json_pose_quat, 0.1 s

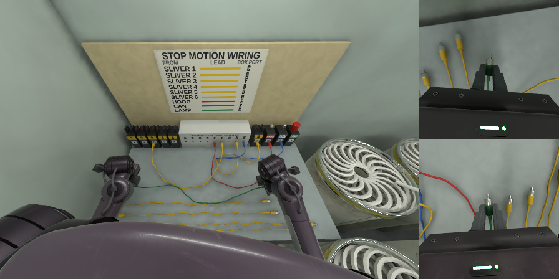R 386 -198 62, 8 -24 -97, -95 -31 0, 13. L 283 390 72, 1 26 -96, 100 -4 0, 13. Base. Head 10 52. Camera 126 14 680, 61 11 -79, 17 -98 0
{"right": {"position": [0.386, -0.198, 0.062], "rotation": [0.076, 0.802, -0.583, 0.105], "gripper": 0.013}, "left": {"position": [0.283, 0.390, 0.072], "rotation": [0.092, -0.713, -0.688, -0.096], "gripper": 0.013}, "base": [0.000, 0.000, 0.000], "head": [0.175, 0.906]}

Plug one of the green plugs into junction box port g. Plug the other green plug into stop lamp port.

{"right": {"position": [0.401, -0.211, 0.071], "rotation": [0.071, 0.830, -0.543, 0.108], "gripper": 0.000}, "left": {"position": [0.300, 0.363, 0.082], "rotation": [0.084, -0.746, -0.654, -0.098], "gripper": 0.000}}
